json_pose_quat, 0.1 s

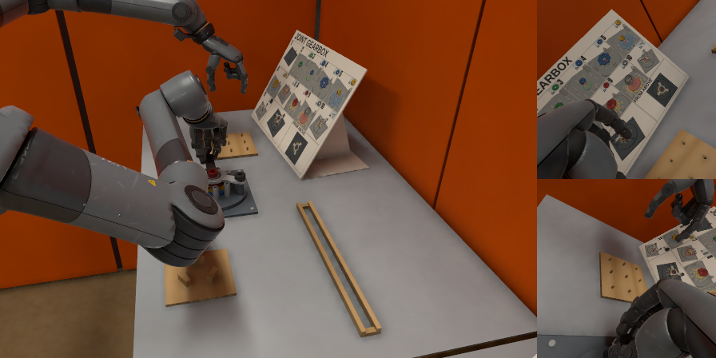R 514 149 72, -1 1 -100, 76 65 0, 13, tips 21 33 123, 25 60 124, 6 64 124, -14 43 56. L 659 321 164, 0 0 -100, -82 58 0, 45, tips 16 -4 124, 27 -88 125, 6 -44 75, -13 -41 67. Base. Camera 172 -708 559, 44 73 -52, 86 -51 0
{"right": {"position": [0.514, 0.149, 0.072], "rotation": [0.005, -0.419, -0.908, -0.002], "gripper": 0.013, "thumb": [0.021, 0.033, 0.123], "index": [0.025, 0.060, 0.124], "middle": [0.006, 0.064, 0.124], "ring": [-0.014, 0.043, 0.056]}, "left": {"position": [0.659, 0.321, 0.164], "rotation": [0.001, -0.460, 0.888, -0.002], "gripper": 0.045, "thumb": [0.016, -0.004, 0.124], "index": [0.027, -0.088, 0.125], "middle": [0.006, -0.044, 0.075], "ring": [-0.013, -0.041, 0.067]}, "base": [0.000, 0.000, 0.000]}

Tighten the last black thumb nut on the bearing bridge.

{"right": {"position": [0.515, 0.147, 0.072], "rotation": [0.005, -0.421, -0.907, 0.000], "thumb": [0.022, 0.032, 0.123], "index": [0.025, 0.061, 0.123], "middle": [0.006, 0.065, 0.124], "ring": [-0.013, 0.043, 0.057]}, "left": {"position": [0.660, 0.321, 0.164], "index": [0.028, -0.088, 0.125]}}
